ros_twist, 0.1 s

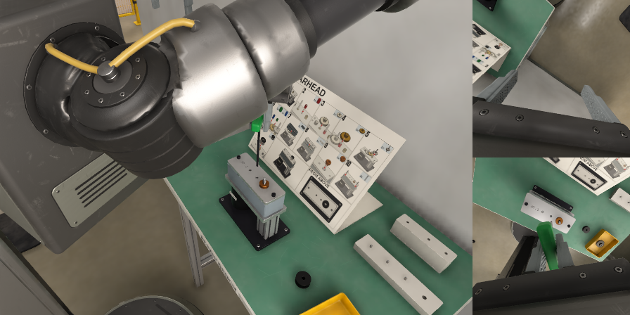R 386 -214 1148, 0 -1 -100, 29 -96 1, 17. L 583 188 1256, 0 0 -100, 0 100 0, 110. Base. Camera -93 -473 1554, 61 41 -68, 55 -83 0

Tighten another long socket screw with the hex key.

right_twist: {linear: {x: 0.073, y: 0.149, z: -0.003}, angular: {x: 0.02, y: 0.03, z: -0.05}}
right_gripper: {position: 0.000}
left_twist: {linear: {x: 0.000, y: 0.000, z: 0.000}, angular: {x: 0.00, y: 0.00, z: 0.00}}
left_gripper: {position: 0.110}
cmd_vel: {linear: {x: 0.000, y: 0.000}, angular: {z: 0.00}}
